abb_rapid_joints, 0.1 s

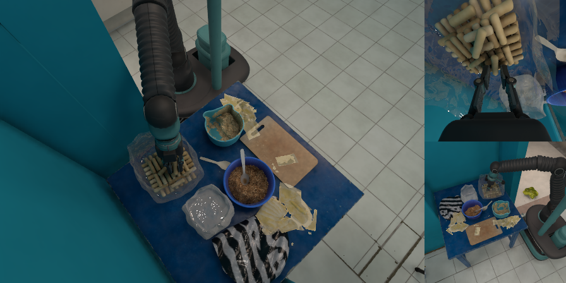R joints -57 13 92 -4 60 0, 384 474 68, 19 19 -96, -84 53 -6, 21. Torso joints 94. Camera 422 738 764, -24 -33 -91, -76 65 -4
MoveAbsJ [-57.0,12.7,92.1,-3.8,59.8,0.2], vmax, fine, tool0;
g_MoveTo 21.4;
Set_torso [94.5];

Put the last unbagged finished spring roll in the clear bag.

MoveAbsJ [-57.0,12.2,89.7,-3.7,62.7,0.0], vmax, fine, tool0;
